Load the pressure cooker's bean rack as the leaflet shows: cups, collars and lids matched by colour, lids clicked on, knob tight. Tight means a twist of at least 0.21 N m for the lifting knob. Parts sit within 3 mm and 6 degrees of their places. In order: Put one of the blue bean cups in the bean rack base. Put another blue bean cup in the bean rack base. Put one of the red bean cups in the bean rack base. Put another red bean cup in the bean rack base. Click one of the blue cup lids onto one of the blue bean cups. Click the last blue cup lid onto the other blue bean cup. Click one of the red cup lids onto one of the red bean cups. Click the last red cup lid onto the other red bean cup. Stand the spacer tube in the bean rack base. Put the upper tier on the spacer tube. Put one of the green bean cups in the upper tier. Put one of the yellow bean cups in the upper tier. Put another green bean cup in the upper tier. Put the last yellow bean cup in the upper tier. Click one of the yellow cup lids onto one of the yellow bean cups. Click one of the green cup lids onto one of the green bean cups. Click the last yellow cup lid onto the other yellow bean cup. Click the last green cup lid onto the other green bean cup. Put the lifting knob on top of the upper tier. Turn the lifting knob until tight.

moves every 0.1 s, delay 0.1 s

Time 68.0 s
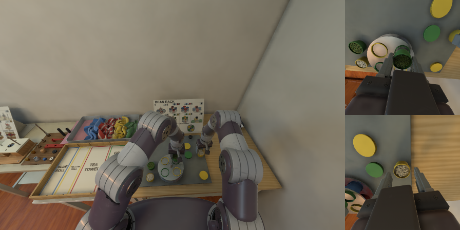C544 R554703364500600500599500514062e552586328 L507690346500600500600500497049e487575312

R498499499
hold
hold
hold
R499506499 L499506498
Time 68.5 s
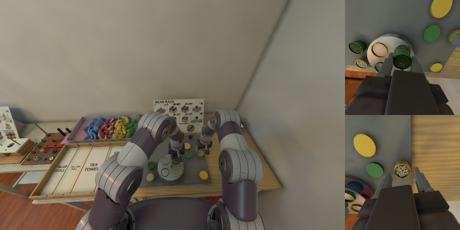C544 R554703364500600500599500514062e552586328 L507690346500600500600500497049e487575312

R499513499 L499511497
R499514499 L500512498
R499511499 L500510499
R499506499 L500507499
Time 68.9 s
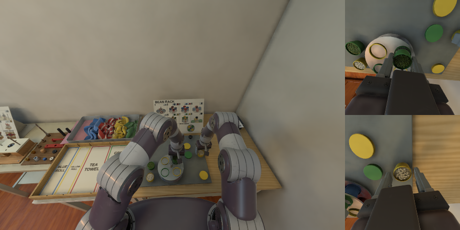C544 R554707364500600500599500514062e551590329 L507694346500600500600500497049e488578314

R499502498500500500476 L499504498500500499514
L499500499500500499511
hold
L499499499
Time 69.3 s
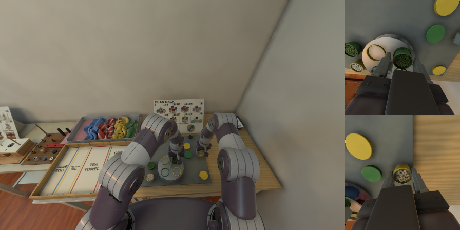C544 R554710364500600500599500514049e551591330 L507697345500600500600500497063e488580314

R498498499 L499498499
R494490495 L499488498
R487480489 L496476498501502500503
R477473481 L482468496501509500500
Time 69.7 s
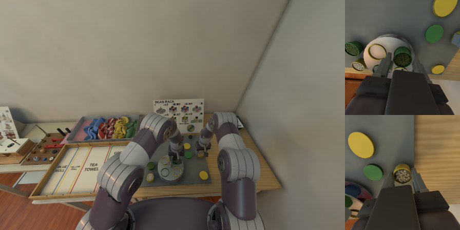C544 R552707363500600500599500514048e551590329 L507693345500600500600500497060e487578313

R467470474 L466467494500517500500
R462469471 L456473493499521500500
R462471470 L451483493499521501500
R463476470 L448494492500521501500
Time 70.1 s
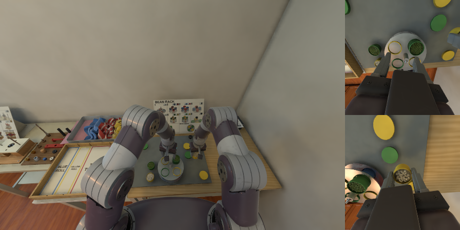C544 R539695353500600501599500514048e543577322 L493681344501600500596499473063e478566309

R462480469 L447502491500522501500
R461483468 L451514492500522501500
R460485467 L456525494500522501500
R460490465 L467536495500521501500
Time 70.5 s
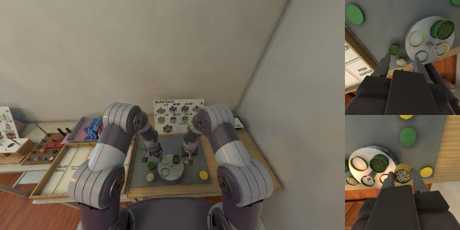C544 R523687340500600501599499514048e533567313 L472684341501600500583499444063e466563310

R462496465 L479542497500521501500
R471507473 L490540498501517501500
R483516484e489505498 L496532499501512501500e501526519
R492513493 L499518499501507501500
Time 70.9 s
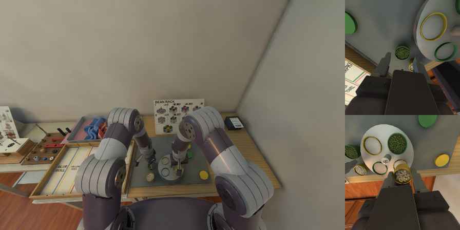C544 R510687328501600500599499514048e523564305 L465701340501600500565499424063e462575319

R498505497
hold
L501499498500500500500
hold
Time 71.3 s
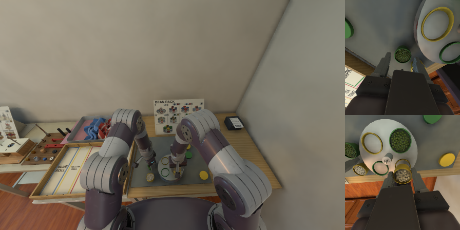C544 R508690327500600500599500514048e520567305 L464704340500600500562500421063e462579322

hold
hold
hold
hold
L501499500
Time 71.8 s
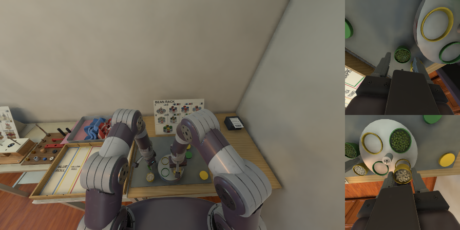C544 R508690327500600500599500514048e521567305 L464704340500600500562500421063e462579322

hold
hold
hold
R500506500e496504508 L501506499e500500499
R500512500e496504507 L501512499e501511506
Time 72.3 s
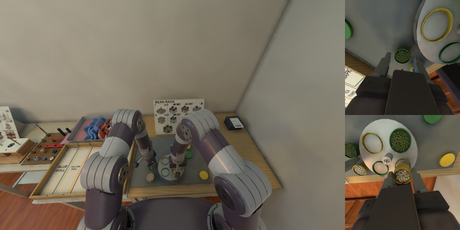C544 R508690327500600500599500514048e520567305 L464704340500600500562500421063e462579322

R501514501e496511509 L500513500e501508505
R501511500e498506504 L500510499e501510505
R501507499e498506505 L500506499e500504501
R500503499501500500515e499502502 L501503498500500500476e501504502
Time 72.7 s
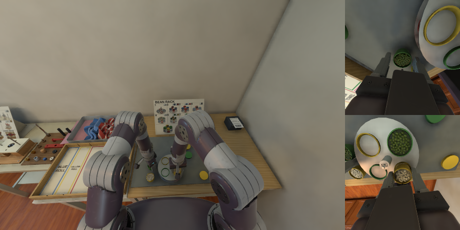C544 R508695327500600499599500514048e519572309 L465709340500600500562500421063e462584324

R500501499500500500511
L500500499
hold
R500497500 L500498500
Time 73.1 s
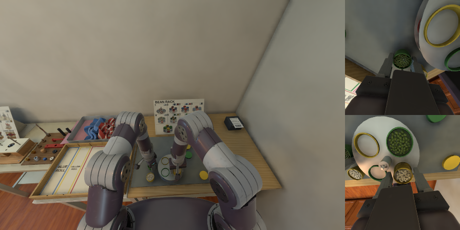C544 R508697327500600500599500514059e518572310 L465710340500600500562500421048e462585324

R500487500 L500487501
R503477499501499500508 L500473501500498500500
R519477498500491500500 L503458499500486500500
R537484498500483500500 L509451495500474500500
